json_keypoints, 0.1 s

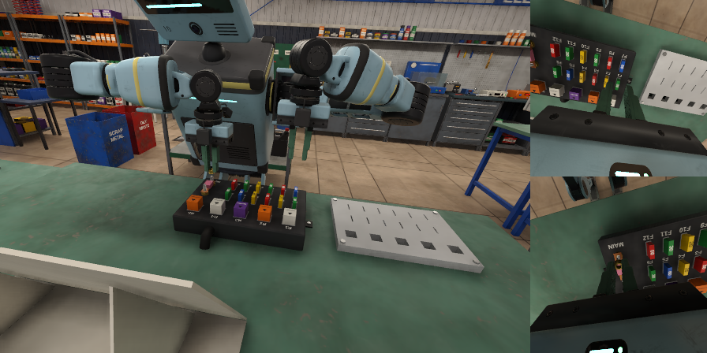R 345 63 101, 0 0 -100, 0 100 0, 12. L 360 291 171, 0 0 -100, 0 100 0, 21. Base. Camera 905 290 371, -89 -12 -44, -16 98 6
{"right": {"points": [344.8, 63.1, 221.0, 344.6, 47.0, 101.0, 344.6, 79.3, 101.0]}, "left": {"points": [360.0, 291.2, 290.8, 359.6, 311.6, 170.8, 359.5, 270.8, 170.8]}, "base": [0.0, 0.0, 0.000]}

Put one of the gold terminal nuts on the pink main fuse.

{"right": {"points": [344.8, 63.1, 217.0, 344.6, 48.9, 97.0, 344.6, 77.4, 97.0]}, "left": {"points": [360.0, 291.1, 290.7, 359.6, 311.4, 170.7, 359.5, 271.1, 170.7]}, "base": [0.0, 0.1, 0.000]}
